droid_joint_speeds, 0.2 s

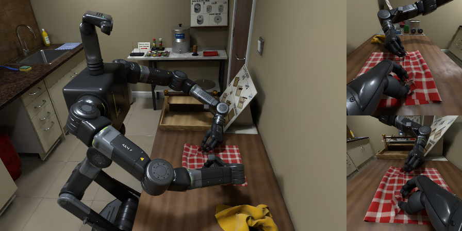R joints 63 25 -75 51 123 -82 -52, 452 -92 33, -60 18 -78, 20 98 7, 21, tips 15 29 125, 23 65 126, 6 65 126, -10 40 65, -21 39 59. L joints 69 28 -92 58 138 -70 -51, 446 78 33, -58 -23 -78, -28 96 -7, 16, tips 15 -32 124, 24 -62 125, 6 -62 125, -10 -41 63, -21 -39 59. Torso joints 331. Base. Camera 423 -876 833, -11 84 -54, 99 11 -4

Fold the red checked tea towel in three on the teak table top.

[0.10, 0.18, 0.02, 0.41, -0.27, 0.36, 0.03, 0.70, 0.000, -0.013, -0.002, 0.000, 0.016, 0.000, 0.000, 0.016, -0.001, 0.000, 0.000, 0.000, 0.000, 0.000, 0.000, 0.16, 0.16, 0.00, 0.34, -0.31, 0.37, 0.02, 0.72, 0.000, 0.018, -0.001, 0.001, -0.023, -0.001, -0.001, -0.022, -0.002, 0.000, 0.000, 0.006, 0.000, 0.000, 0.000, 0.000, 0.000, 0.000, 0.00]
